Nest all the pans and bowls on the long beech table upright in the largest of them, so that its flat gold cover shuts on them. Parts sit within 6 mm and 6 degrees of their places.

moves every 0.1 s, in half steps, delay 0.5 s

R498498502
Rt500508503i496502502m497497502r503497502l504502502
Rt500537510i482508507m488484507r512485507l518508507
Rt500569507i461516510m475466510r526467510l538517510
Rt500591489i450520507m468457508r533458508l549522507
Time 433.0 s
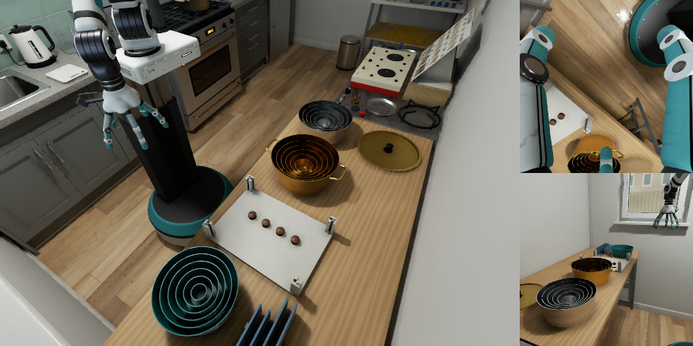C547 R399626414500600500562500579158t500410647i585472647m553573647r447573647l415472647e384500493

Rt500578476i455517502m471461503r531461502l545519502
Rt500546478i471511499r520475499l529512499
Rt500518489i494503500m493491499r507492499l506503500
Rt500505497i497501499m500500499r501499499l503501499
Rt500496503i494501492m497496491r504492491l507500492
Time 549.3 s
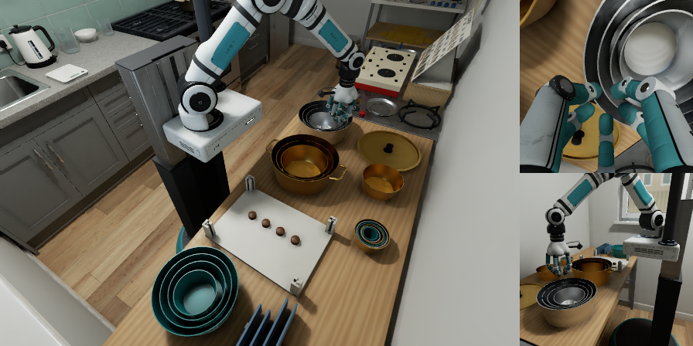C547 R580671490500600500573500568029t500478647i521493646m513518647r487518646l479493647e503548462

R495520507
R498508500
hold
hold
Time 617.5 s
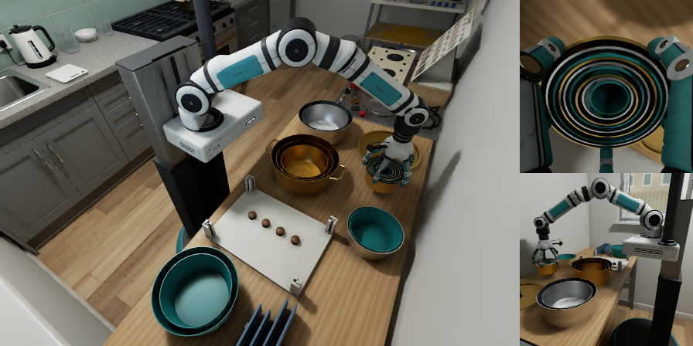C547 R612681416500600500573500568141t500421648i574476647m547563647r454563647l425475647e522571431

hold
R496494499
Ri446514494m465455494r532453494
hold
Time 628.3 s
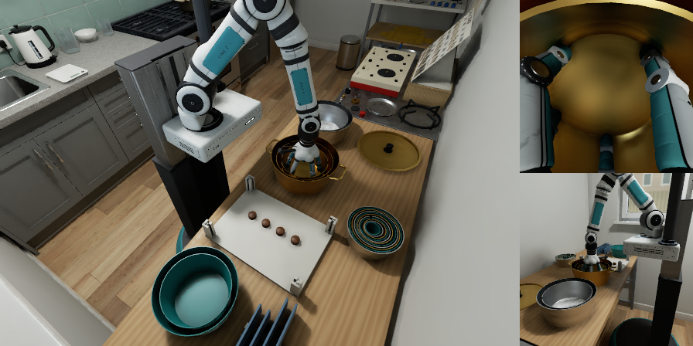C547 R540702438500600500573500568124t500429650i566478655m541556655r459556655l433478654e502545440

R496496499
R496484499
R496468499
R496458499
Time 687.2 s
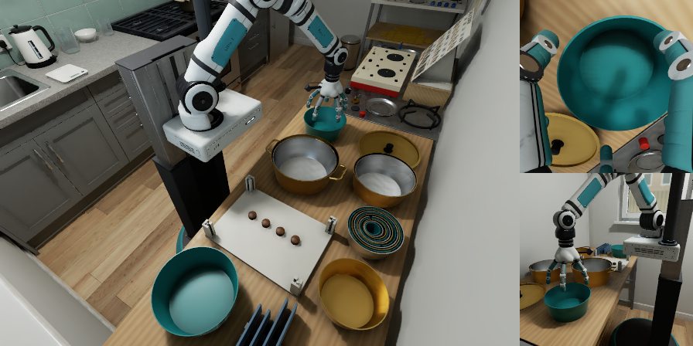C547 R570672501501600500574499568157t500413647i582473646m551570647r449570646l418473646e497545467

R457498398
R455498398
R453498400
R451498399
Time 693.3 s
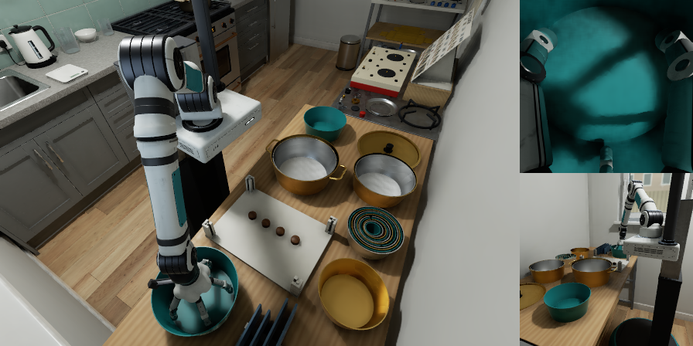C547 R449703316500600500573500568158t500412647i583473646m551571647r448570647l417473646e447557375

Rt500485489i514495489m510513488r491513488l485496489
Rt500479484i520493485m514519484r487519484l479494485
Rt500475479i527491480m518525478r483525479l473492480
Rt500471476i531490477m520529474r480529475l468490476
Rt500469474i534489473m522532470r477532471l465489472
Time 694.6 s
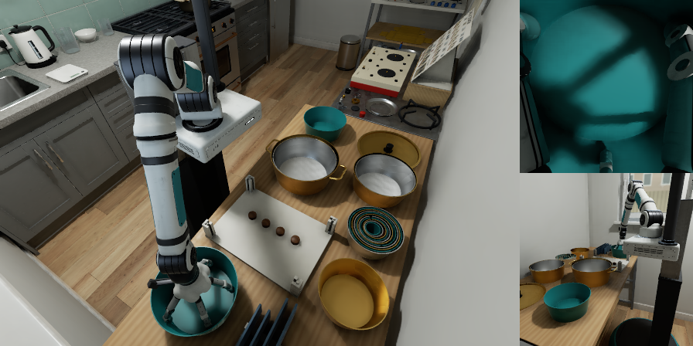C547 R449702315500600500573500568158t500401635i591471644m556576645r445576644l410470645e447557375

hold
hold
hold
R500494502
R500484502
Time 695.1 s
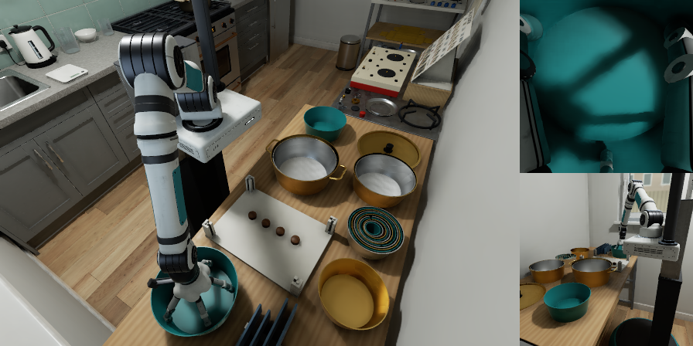C547 R449702315499600499573501568158t500401638i592471645m555576646r445576645l410471646e447556375

R500468502
R499458504
R499458504
R499468504
R500482502
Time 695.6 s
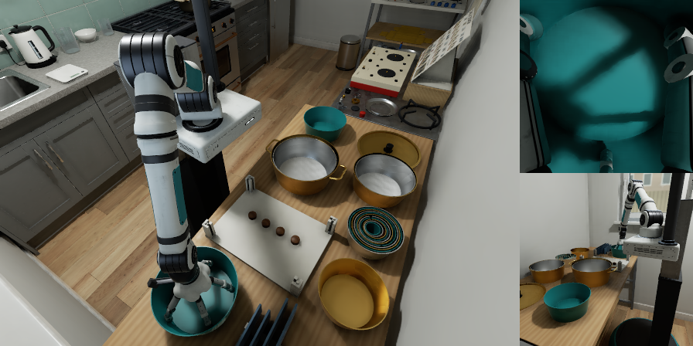C547 R449701315500600500573501568158t500401639i592471645m555576646r445576645l410471646e447556375

hold
hold
hold
R500474502
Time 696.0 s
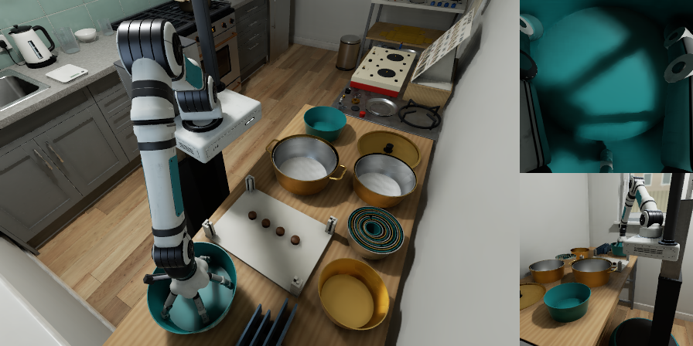C547 R449694316500600500573500568158t500401639i592471645m555576646r445576645l410471646e447552379

R500450502
R499424504
R505410509
R522410528
R541426549
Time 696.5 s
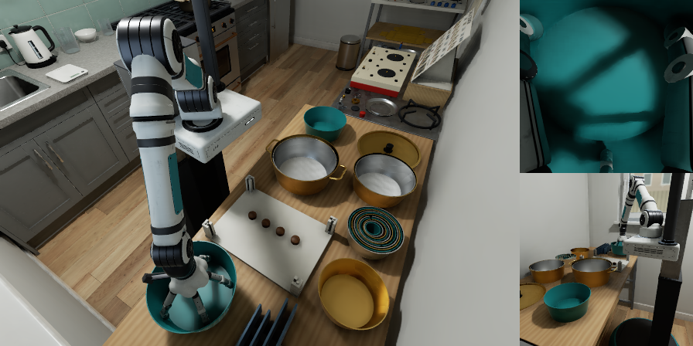C547 R449693315500600500573500568158t500401639i592471645m555576646r445576645l410471646e447551380

R557456566
R567482577
R570496582
R570496580
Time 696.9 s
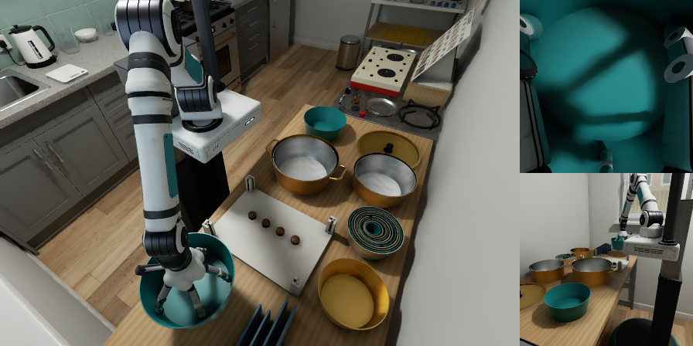C547 R449678316500600500574500568158t500401639i592471645m555576646r445576645l410471646e447543388

R570498580
R570498580
R570498580
R571496578
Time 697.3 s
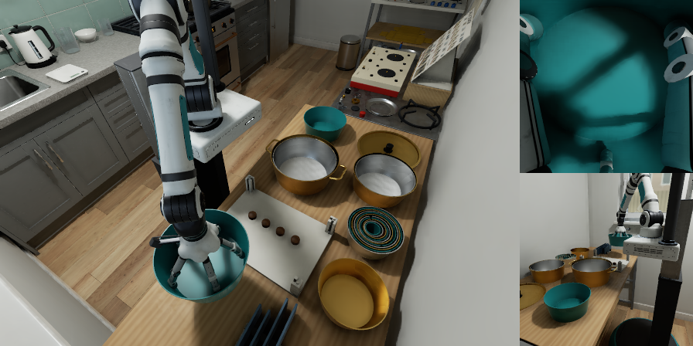C547 R461668329500600500574500568158t500401639i592471645m555576646r445576645l410471646e451535402

R573498576
R573498576502498498500
R575498577
R575498575
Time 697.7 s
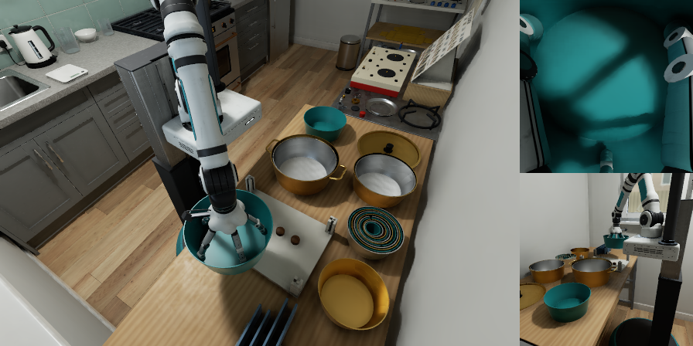C547 R476668346500600499574501568158t500401639i592471645m555576646r445576645l410471646e455530412

R576498573
R575498575
R575498575
R576496573
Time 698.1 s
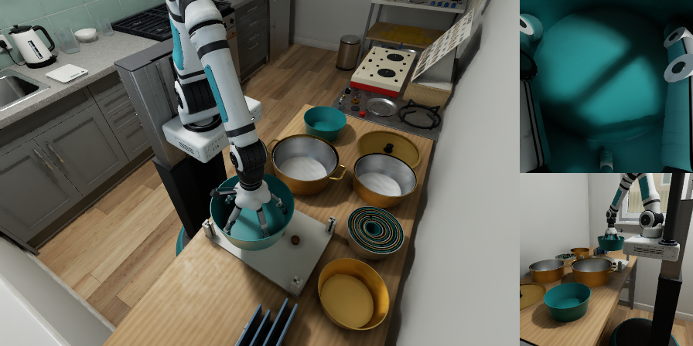C547 R492668363499600499573501568158t500401639i592471645m555576646r445576645l410471646e459528420

R573498574
R571498576
R566498581
R559496588
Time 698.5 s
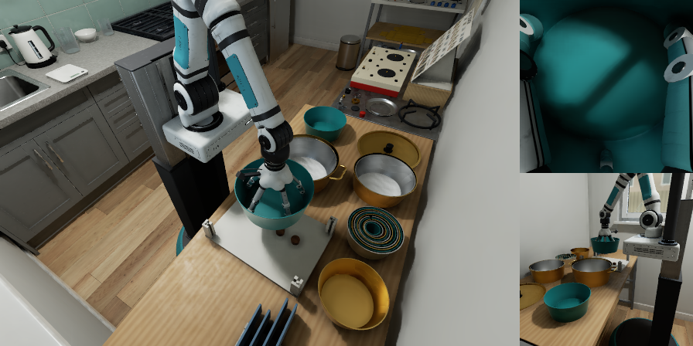C547 R508668380499600500573501568158t500401639i592471645m555576646r445576645l410471646e462527426

R546498594
R537498597
R529498600
R523502601
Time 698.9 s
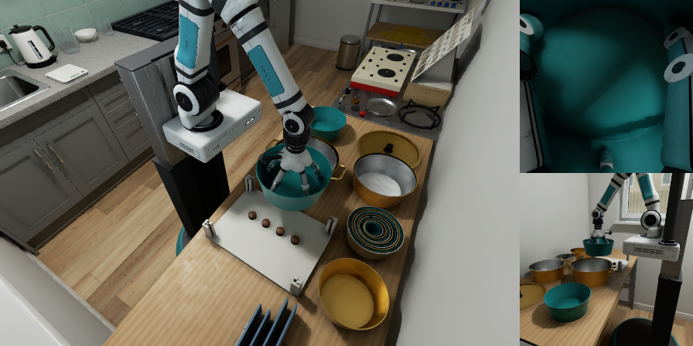C547 R524668396499600499573501568158t500401639i592471645m556576646r445576645l410471646e468528430

R516526594
R512552577
R509578548
R505592519
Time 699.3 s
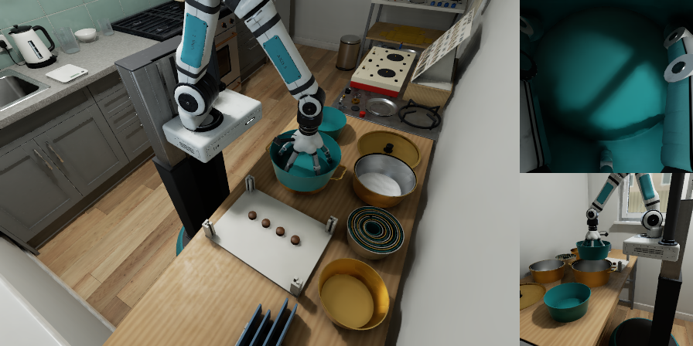C547 R535668416500600499573501568158t500401639i592471645m556576646r445576645l410471646e471528436

R500590502
R498576498
R498554498
R496534499
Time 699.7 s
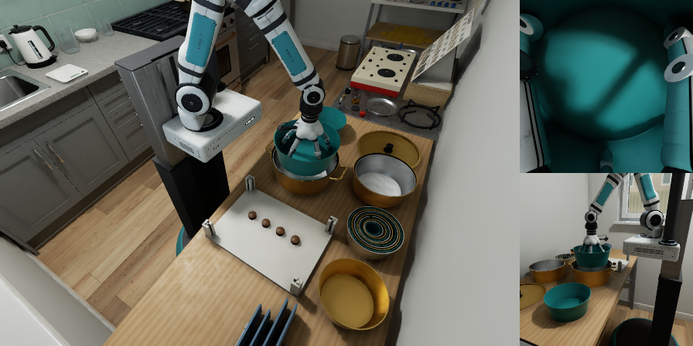C547 R539674436500600499573500568158t500401639i592471645m556576646r445576645l410471646e478530441

R496522499
R498518500
R498510500
hold
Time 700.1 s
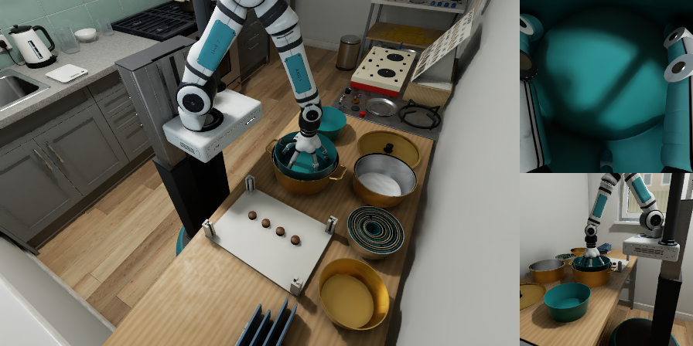C547 R540693439500600500573500568158t500401639i592471645m556576646r445576645l410471646e494539441

hold
Rt500486491i528490477m518524478r482525478l473492479
Rt500492496i520492485m513518486r486518486l480494486
Rt500500503i508497495m505508495r494508495l492497495
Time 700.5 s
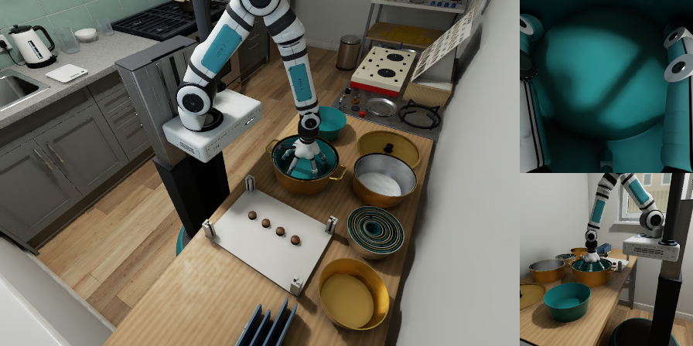C547 R540700439500600500573500568158t500401639i592471645m556576646r445576645l410471646e500543441

Rt500507507i497500500m499499500r500499500l502500500
R498500500t500510507i495500501m497496501r502497500l505501500
Rt500507504
Rl502500500
hold
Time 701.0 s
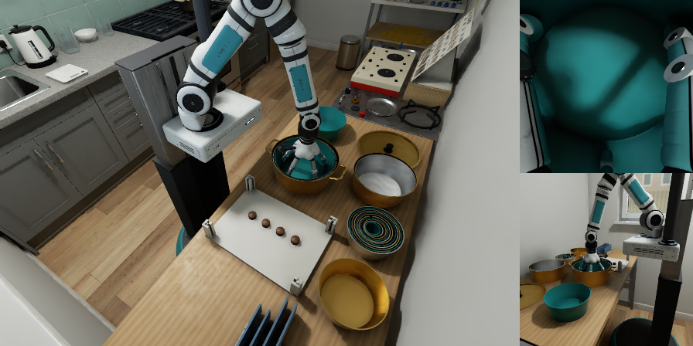C547 R540700439500600500573500568158t500401639i591471645m556576646r445577645l410471646e500543441

hold
R498470500t500503500i496501500m498497500r502497500l504501500
R498440500t500507500i493502500m496494500r504494500l508503500
R496416499t500510500i491503500m494492500r506492500l510503500
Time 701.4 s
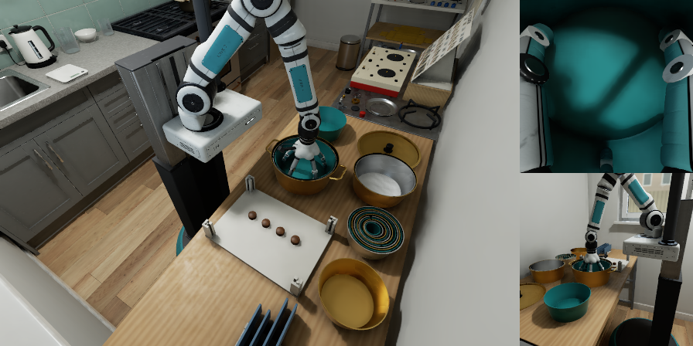C547 R540700439500600500573500568158t500410646i587472647m553573646r447573647l415473647e500543441

R500406498t500510500i490503500m494492500r506492500l509503500
R517404495t500506502i490504503m493491503r507490503l511504503
R536414487t500495500i501500500m500500499r500499500l500500499
R564442478t500497499i501500499m500500499r500499499l501500499
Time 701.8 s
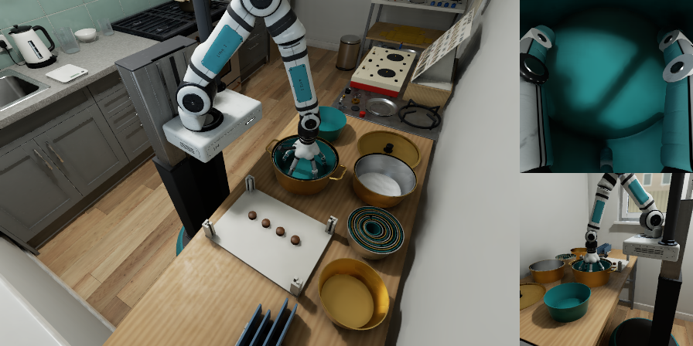C547 R540698439500600500573500568158t500411647i585472647m552572647r448572646l415472647e499542441

R586472471t500501499
R594492468t500506499i499500498r500500499
R596498468t500508501i492502501m494492501r506492501l509503501
R596498468t500502500i499500500m500499500r500501500l499500500
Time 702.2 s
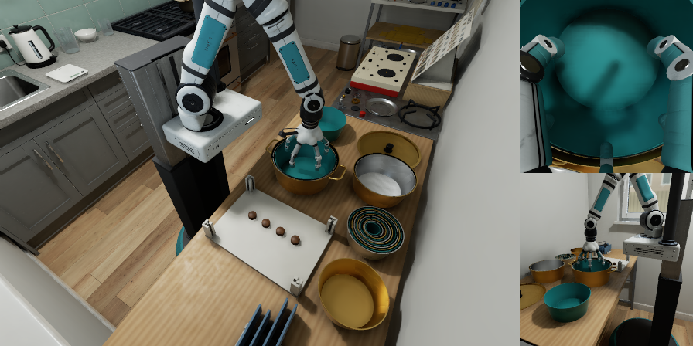C547 R541679438501600500573499568138t500422647i573476648m545562647r455562647l427476647e483532441

R594498468m501501500r499501500l498500500
R594498468
R594498468
R594498468
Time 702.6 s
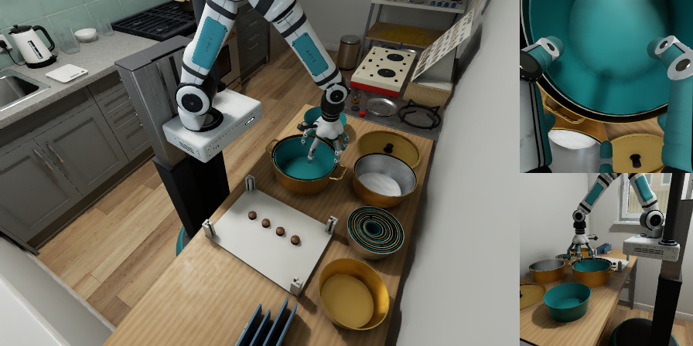C547 R558671433500600500573500568137t500422647i574476647m545562647r455561646l428476647e488535439

R594498468
R594500470
R588506471
R568522476
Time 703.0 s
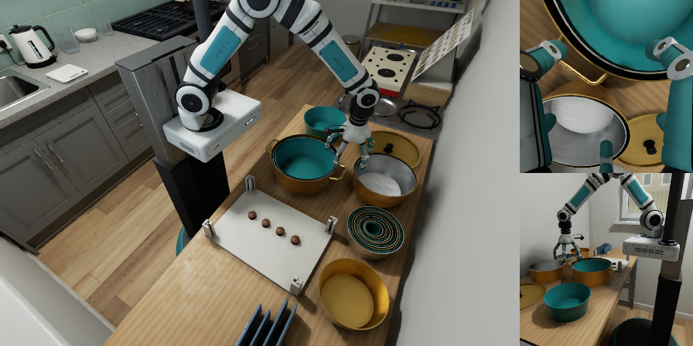C547 R580671426500600500573500568134t500424647i572476647m544561647r456561647l428477647e501544436

R545538483
R522536491
R507526497
hold
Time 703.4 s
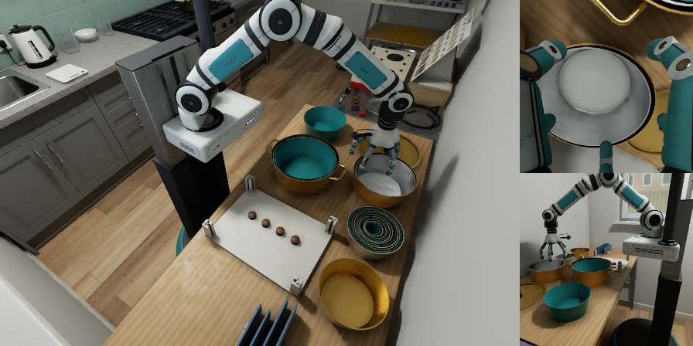C547 R601671420499600500573500568135t500424647i572476647m545561647r455561647l428477647e514557433

R496502501
hold
hold
R498498500
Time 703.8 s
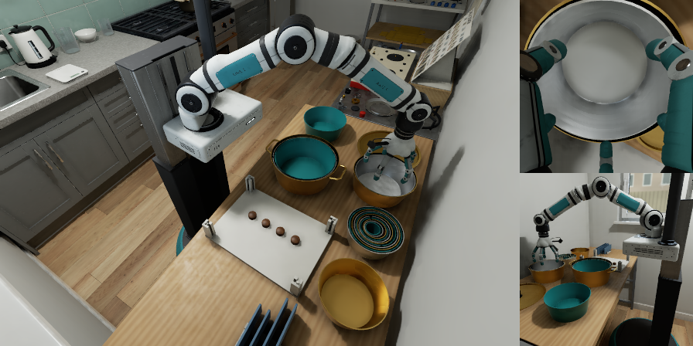C547 R612678416499600500573500568135t500424647i572476647m545561647r455561647l428477647e522570431

hold
R496506499
R496522499
R496540499
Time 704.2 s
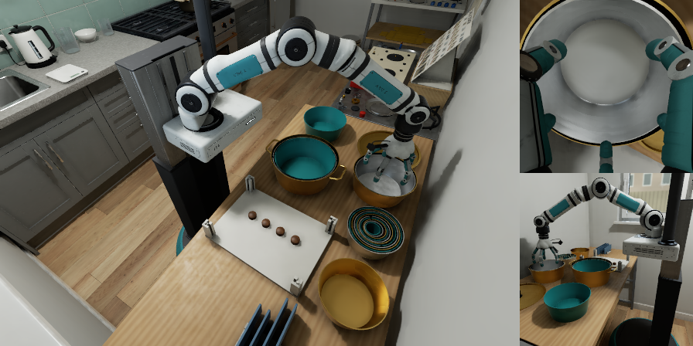C547 R613680416500600500573500568135t500424647i572476647m545561647r455561647l428477647e522570431

R498556498
R496562497
R496558497
R496544499
R496530499
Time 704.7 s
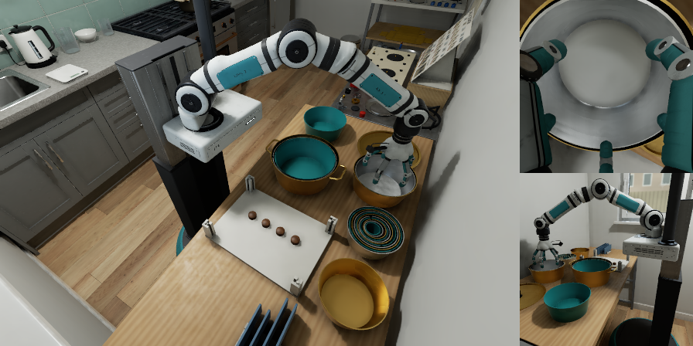C547 R612683416500600500573500568135t500424647i572476647m545561647r455561647l428477647e523572431

R498516500
hold
hold
hold
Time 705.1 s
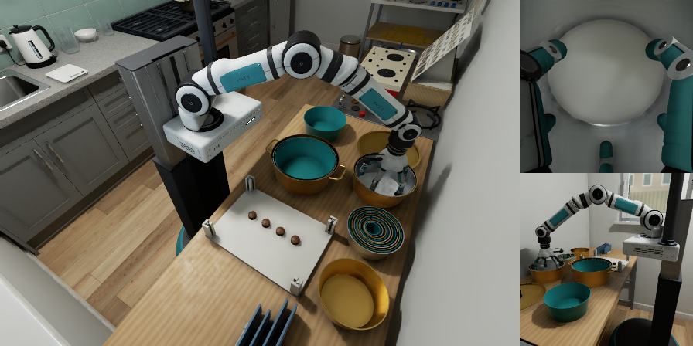C547 R612696416500600500573500568135t500424647i572476647m545561647r455561647l428477647e526579430

hold
R496498499
R494496497
R494496497
hold
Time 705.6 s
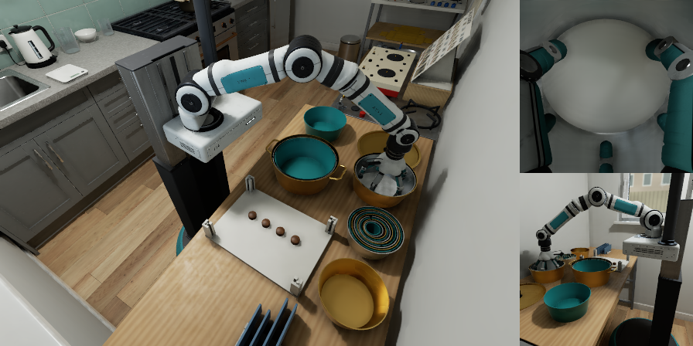C547 R612700416500600500573500568135t500424647i572476647m545561647r455561647l428477647e527582430

hold
Rr500501500
Rt500493499i507498499m504506499r496506499l493497499
Rt500479494i520494494m513517494r488518494l480493494
Rt500469487i532490487m520528487r480528487l468489487
Rt500467482i533489483m520528483r480528483l467489483
Rm519526483r481526483
Ri531491482m519527482r481527482l469491482
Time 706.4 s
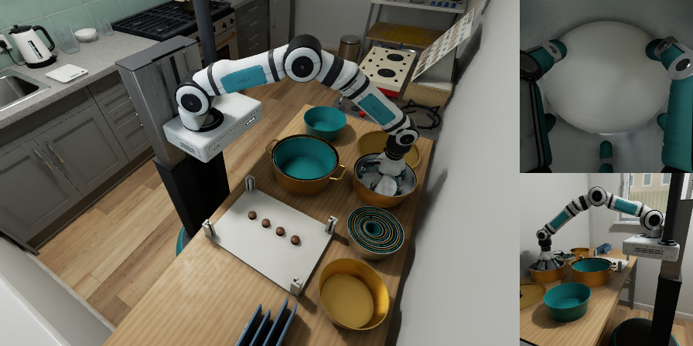C547 R612700415500600500573500568135t500424647i572476647m545561647r455561647l428477647e527581430

Rt500466479i536490477m522533477r477533477l464490477
Rt500462473i541489471m525538470r474537470l459490471
Rt500458469i545488466m528542464r472541464l455488466
Rt500454463i549487459m530545456r469545456l451488459
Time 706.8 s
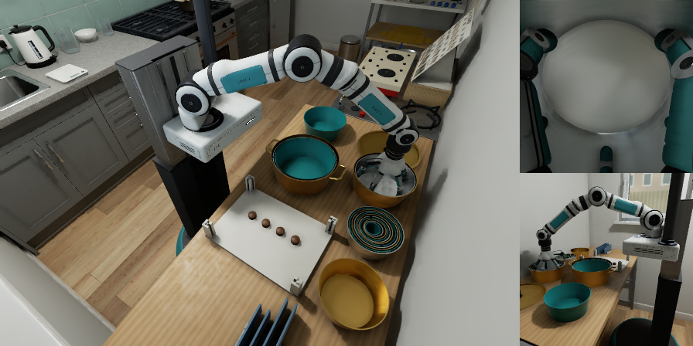C547 R612699416500600500573500568156t500413643i582473646m551569646r449569646l418473646e527581430

Rt500472484i540491472m525538469r475538469l459491471
Rt500479489
Rt500473486
Rt500470483
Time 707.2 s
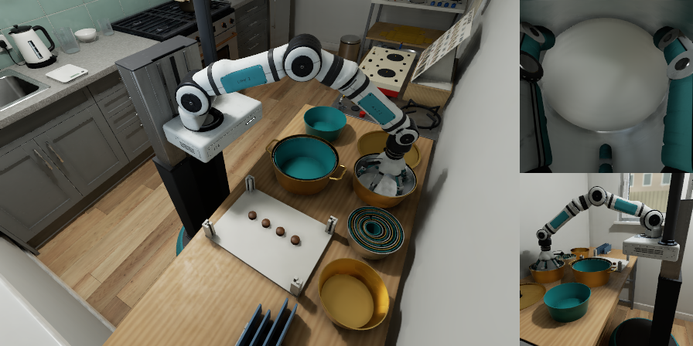C547 R612699416501600501573499568155t500411643i582471647m551567648r450567648l418471647e527581430

Rt500468483i540488471r475535471l459488470
Rl459487469
Rt500467482
hold
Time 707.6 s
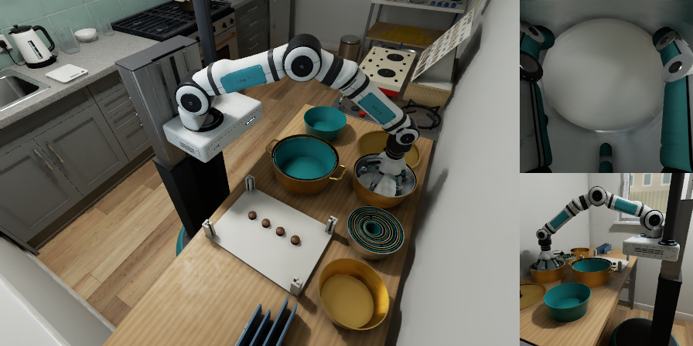C547 R612699415500600500573500568155t500412643i582472648m550568649r450568649l418472648e527581430

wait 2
R496496499
R496484499
R496468499
R496454499
R498454502
R498466500
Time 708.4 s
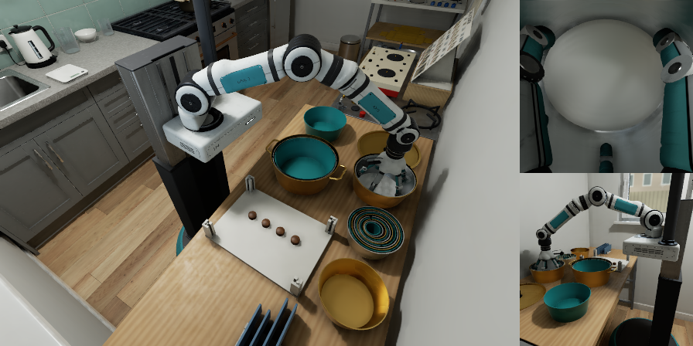C547 R612699415500600500573500568156t500411645i582473648m550568649r450568649l418472649e527581430

R498480500
hold
hold
hold
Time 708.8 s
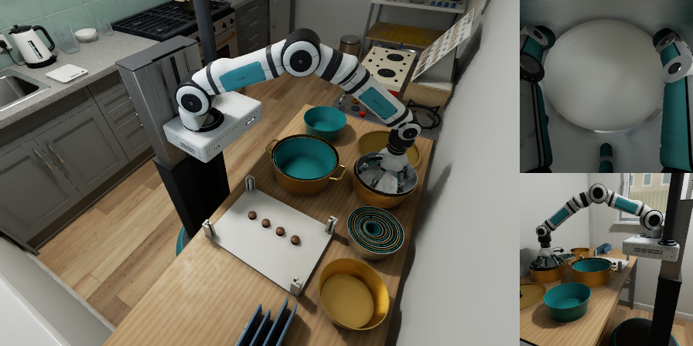C547 R612692415500600500573500568156t500411645i582473648m550568649r450568649l418472649e525577430

R496472499
R496446499
R494416499
R485404494
R461410478
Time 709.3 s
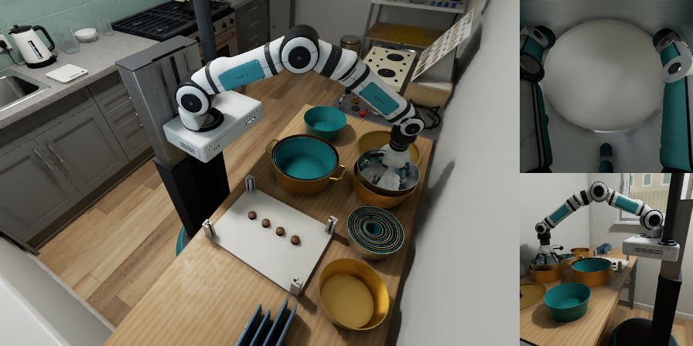C547 R612689415500600500573500568156t500411645i582473648m550568649r450568649l418472649e524575430

R433434461
R415462448
R405484445
R402494442
